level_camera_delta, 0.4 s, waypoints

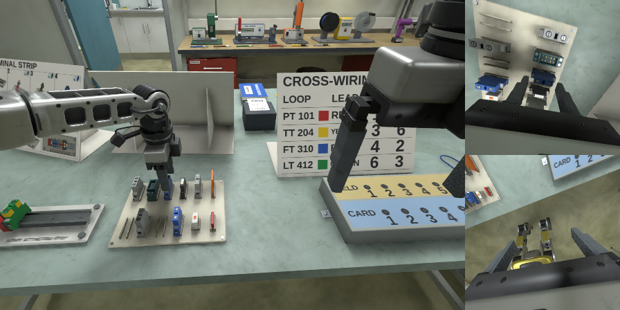R 168 160 169, 0 100 0, 100 0 -6, 110. L -168 401 436, 0 100 0, -6 0 100, 54. Base. Camera 467, 0 60 80, 100 0 0

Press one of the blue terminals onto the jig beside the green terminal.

R500500500 L500514500500500500500 B500500500
